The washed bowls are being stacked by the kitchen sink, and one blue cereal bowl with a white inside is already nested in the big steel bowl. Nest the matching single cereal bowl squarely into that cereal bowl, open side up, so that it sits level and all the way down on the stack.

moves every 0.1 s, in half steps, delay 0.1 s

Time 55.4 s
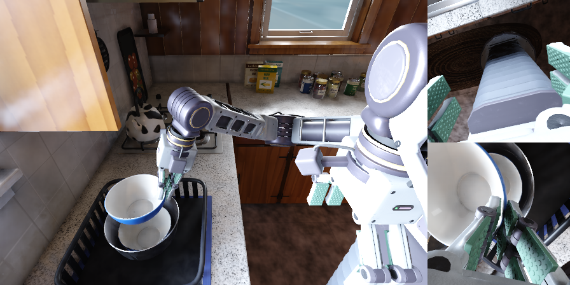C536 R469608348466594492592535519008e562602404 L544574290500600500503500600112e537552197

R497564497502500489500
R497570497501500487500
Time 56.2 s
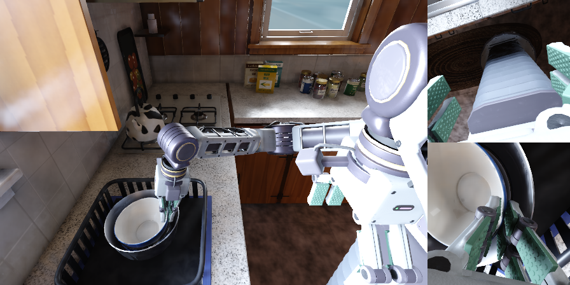C536 R468630348477597494595524520008e562608400 L544573290500600500503500600112e537552197

R508514500
R506512499
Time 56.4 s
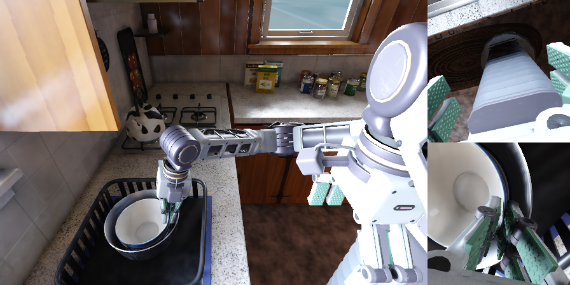C536 R468632348477597494595524520008e563609401 L544573290500600500503500600112e537552197

R505508497
hold
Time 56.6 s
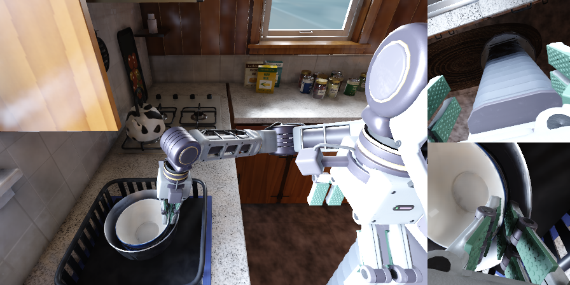C536 R468633348477597494595524520008e564609401 L544574290500600500503500600112e537552197

R506506499
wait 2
R503504497
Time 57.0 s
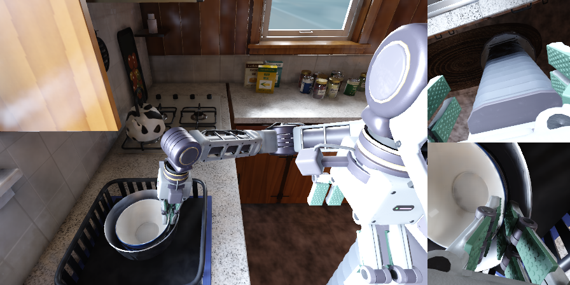C536 R468633348476597494595524520008e564609401 L544574290500600500503500600112e537552197

R502506498501500496514
R502506498501500496506
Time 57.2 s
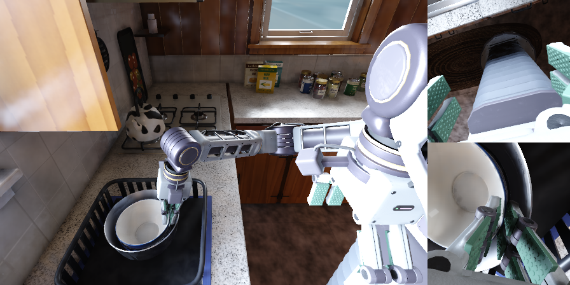C536 R468633348477597494595524520008e564609401 L544574290500600500503500600112e537552197

hold
hold
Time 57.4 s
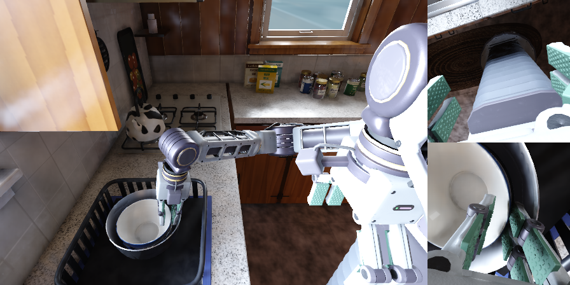C536 R468633348478597494595523520017e563609400 L544574290500600500503500600112e537552197

R504498499
R506484499
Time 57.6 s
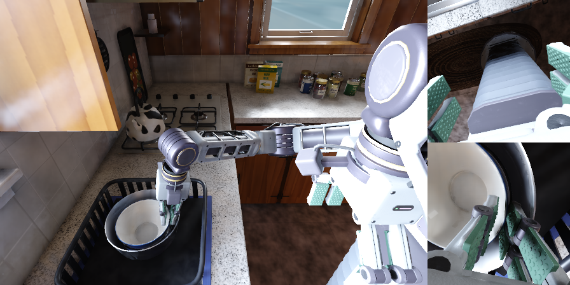C536 R468633348478597494595522520013e563609400 L544574290500600500503500600112e537552197

R508466498e490482502
R510446500
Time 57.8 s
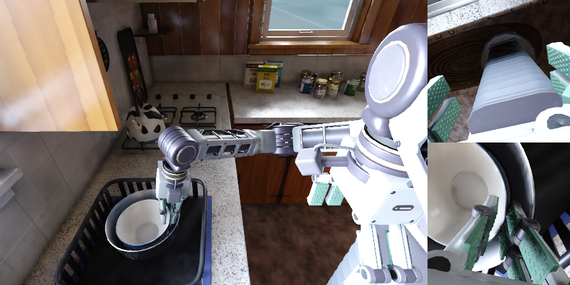C536 R468631348478597494595522520014e563609400 L544574290500600500503500600112e537552197

R515434503500500500540
R532424505500500500540
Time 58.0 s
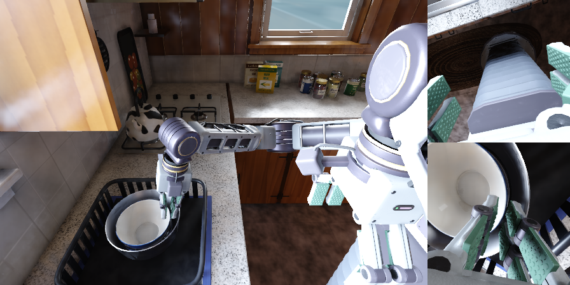C536 R470624348478597494595523520014e562606401 L544574290500600500503500600112e537553197

R551420509500500500540e506454536
R571430513500500500540e524432562
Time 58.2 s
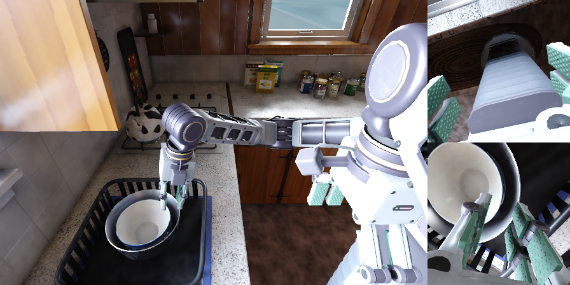C536 R474616349478597494595523520040e562604402 L544574290500600500503500600112e537553197

R588444517500500500540e540432569
R590466517500500498540e546458557
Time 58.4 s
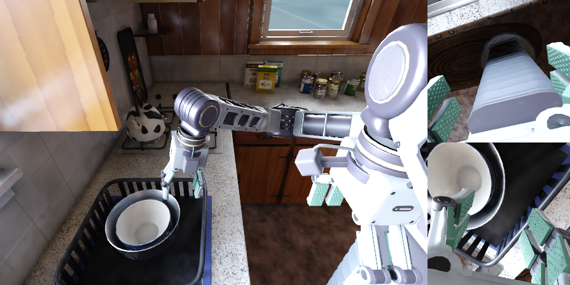C536 R482608351477597495595523520075e565597410 L544573290500600500503500600112e537553197

R581480514500500498530e542480542
R564490510
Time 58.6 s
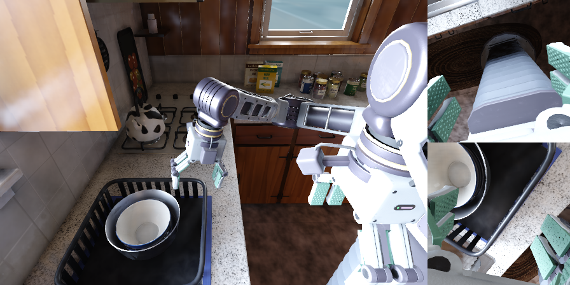C536 R492605353477597495595523520109e570592417 L544574290500600500503500600112e537553197

R543496507
R523502503
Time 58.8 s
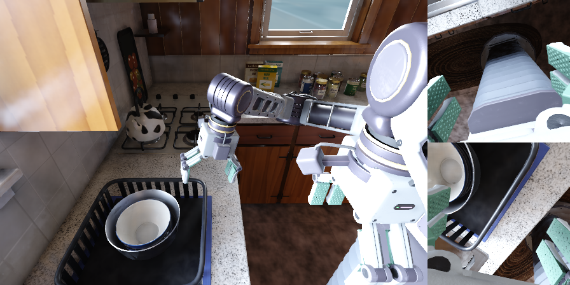C536 R498604354477597495595524520112e575591420 L544573290500600500503500600112e537553197

hold
hold
